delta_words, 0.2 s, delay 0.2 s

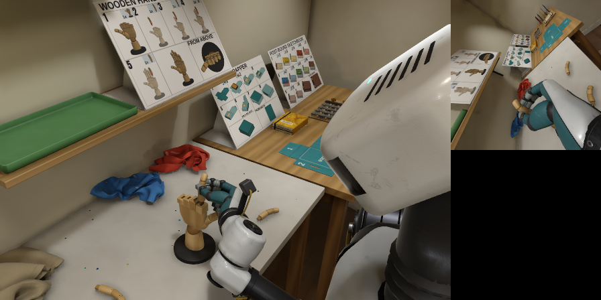R -50 534 746, -78 0 63, 60 28 75, 10, tips 15 34 124, 23 59 125, 6 60 125, -10 43 56, -22 42 51. Base. Camera 761, 0 50 87, 100 0 0

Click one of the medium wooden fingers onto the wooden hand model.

R left 1 down 1 tipnear 1 ccw 1 tipleft 1 close 10t502517494i499492497m500492497r500500500l500500500 B500500500
